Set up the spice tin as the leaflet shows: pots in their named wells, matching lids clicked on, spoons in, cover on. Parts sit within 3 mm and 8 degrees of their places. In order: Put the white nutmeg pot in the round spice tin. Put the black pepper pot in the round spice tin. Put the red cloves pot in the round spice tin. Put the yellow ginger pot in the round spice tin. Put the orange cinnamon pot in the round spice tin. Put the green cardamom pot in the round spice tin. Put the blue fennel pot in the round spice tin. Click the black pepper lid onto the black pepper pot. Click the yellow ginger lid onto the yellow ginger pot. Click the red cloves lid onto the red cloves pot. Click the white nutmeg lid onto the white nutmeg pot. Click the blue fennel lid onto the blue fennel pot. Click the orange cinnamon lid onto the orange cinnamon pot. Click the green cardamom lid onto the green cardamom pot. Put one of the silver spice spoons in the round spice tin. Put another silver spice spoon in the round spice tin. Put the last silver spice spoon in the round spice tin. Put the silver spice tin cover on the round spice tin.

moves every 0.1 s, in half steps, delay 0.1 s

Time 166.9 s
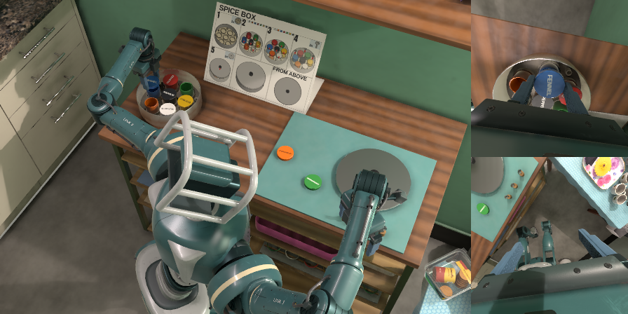C554 R561806410500600502542502409110e532759341 L406868599502600501548498588057e383819528

hold
hold
L500506500
L500512498
L500514498
L500514500
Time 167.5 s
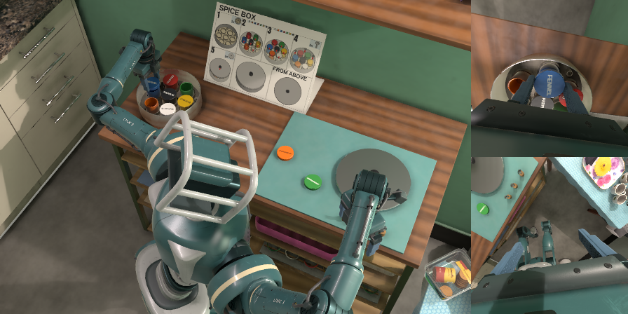C554 R561806410500600502542502409110e532759341 L406870599502600501548498588057e383820527

L500514500
L502512500
L502508498
L500506498
L498506500
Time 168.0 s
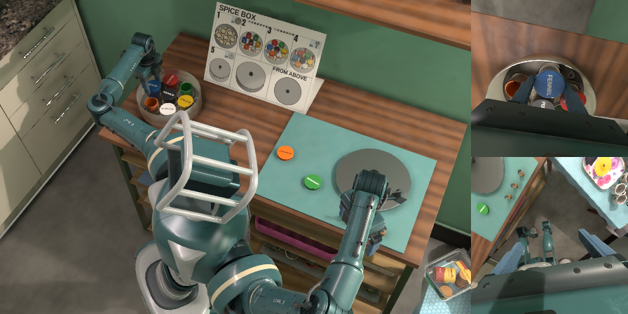C554 R561806410500600502542502409110e532759341 L407873599502600501548498588057e383820527

L500508500
L502510500e502510502
L500510500
L500510500
L500510500
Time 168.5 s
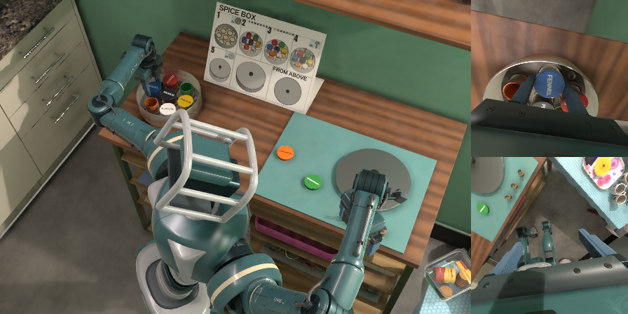C554 R561805410500600502542502409110e532758341 L407875599502600502548498588057e383821527

L500514500
L500516500
hold
hold
L500508500
L500502500
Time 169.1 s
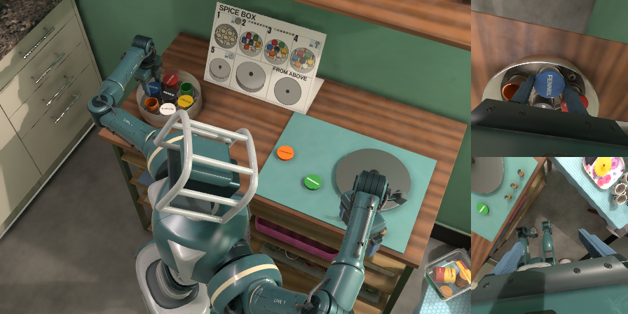C554 R561806410500600502542502409110e532758341 L406875599502600502548498588057e383821527

L500490498
L500478498
L500474500
L500482500
hold
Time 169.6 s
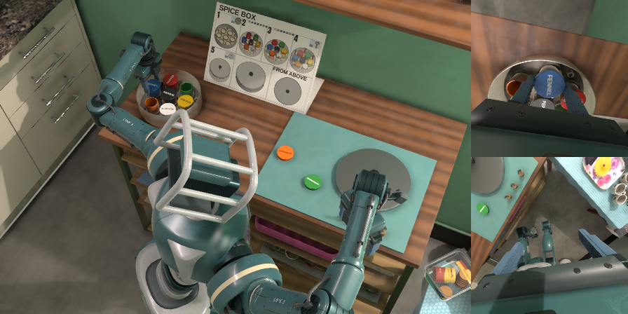C554 R561806410500600502542502409110e532758341 L406871599502600502548498588057e383820527

hold
hold
L500504500
L500508500
L500512500
L500512500
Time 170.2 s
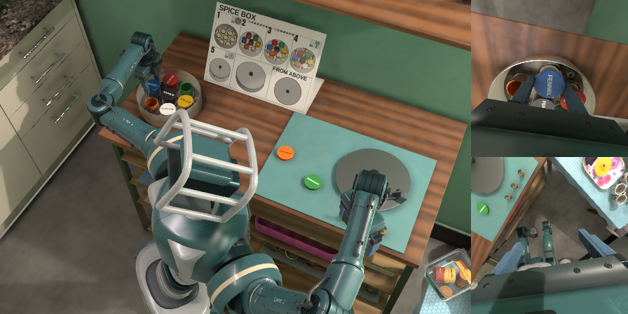C554 R561806410500600502542502409110e532758341 L406872599502600501548498588057e383820527

L500512500
L502512502
L502510502
L500508500
hold
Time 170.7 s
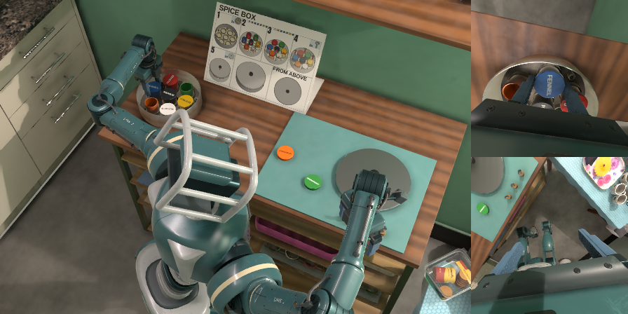C554 R561806410500600502542502409110e532758341 L407875599502600501548498588057e383820527

hold
L500502500498500500515
L500502500500500500507
L500502500500500500500
hold
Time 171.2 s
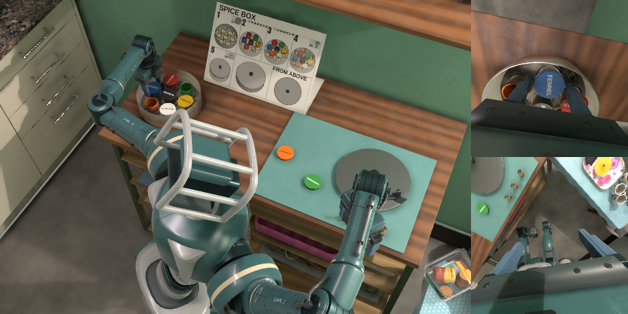C554 R561806410500600502542502409110e532758341 L407876599502600501548498588064e383820527

hold
hold
L500492500
L500480500e500504500
L500466498
L504456496
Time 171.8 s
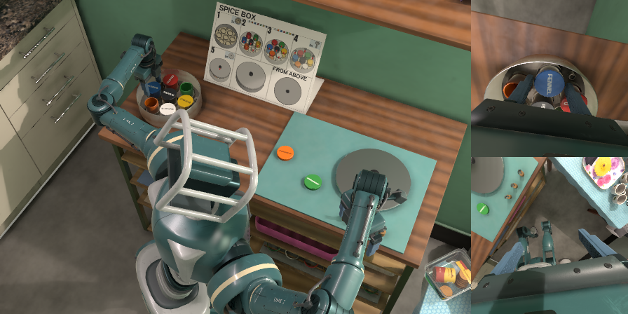C554 R561806410500600502542502409110e532759341 L407873599502600501548498588064e383820527

L525460484500494500500
L550472469500486500504
L569484457500482500500e496504494
L579492453500480500500e500508500
L585496452498478500500e504506506
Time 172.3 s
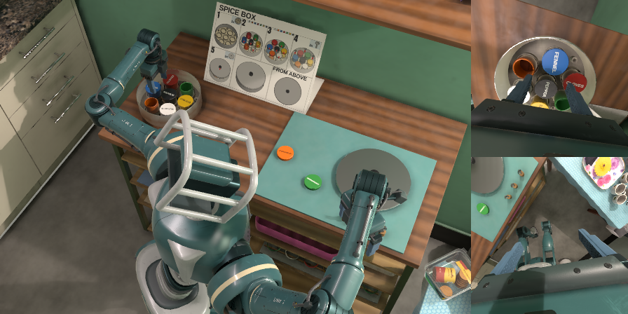C554 R561806410500600502542502409110e532759341 L418865591502600502539498592068e382820526

L587498450498478500500e507500510
L589496450500478500500e511500513
L587496448500478498500e515502517
L587498450500480498503e520498523
L587500450498480500500e524498528
